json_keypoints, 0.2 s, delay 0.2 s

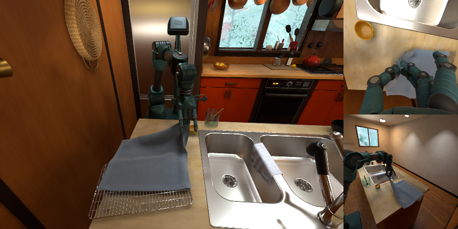R 545 240 1108, 8 3 -100, 98 19 8, 0, tips 0 -13 145, 35 78 145, 12 6 147, -12 6 148, -35 78 145. Camera 1212 213 1552, -85 -5 -52, -7 100 0
{"arm": {"points": [535.8, 236.3, 1227.3, 535.0, 238.3, 1106.8, 554.9, 242.3, 1108.5], "thumb": [0.0, -12.9, 145.0], "index": [34.5, 78.0, 144.9], "middle": [11.5, 5.5, 147.2], "ring": [-11.5, 5.8, 147.7], "little": [-34.5, 77.5, 145.0]}}

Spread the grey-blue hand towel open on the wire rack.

{"arm": {"points": [567.0, 243.7, 1250.6, 573.4, 249.4, 1130.5, 592.8, 253.2, 1133.3], "thumb": [0.0, 2.3, 138.4], "index": [34.5, 77.4, 145.5], "middle": [11.5, -6.6, 141.7], "ring": [-11.5, -7.4, 141.8], "little": [-34.5, 78.0, 144.7]}}
